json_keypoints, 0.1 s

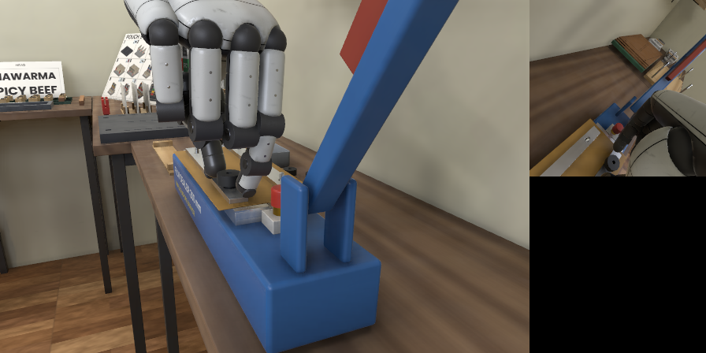R 518 -166 101, -2 0 -100, 23 -97 0, 19, tips 21 39 177, 21 96 179, 9 61 104, -14 57 94, -30 56 84. Base. Camera 411 -507 205, 37 88 -31, 92 -39 0
{"arm": {"points": [520.4, -166.5, 220.7, 514.0, -147.6, 100.8, 523.0, -185.1, 100.7], "thumb": [21.3, 38.6, 176.6], "index": [20.9, 96.2, 178.5], "middle": [9.1, 60.8, 104.4], "ring": [-14.0, 57.0, 93.7], "little": [-30.2, 55.5, 84.4]}, "base": [0.0, 0.0, 0.000]}

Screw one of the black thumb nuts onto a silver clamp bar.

{"arm": {"points": [517.3, -166.0, 221.4, 506.5, -150.2, 101.5, 528.5, -180.9, 101.4], "thumb": [20.9, 38.3, 176.9], "index": [20.9, 93.2, 177.5], "middle": [9.1, 61.3, 105.4], "ring": [-13.7, 57.3, 93.8], "little": [-29.9, 55.6, 84.4]}}
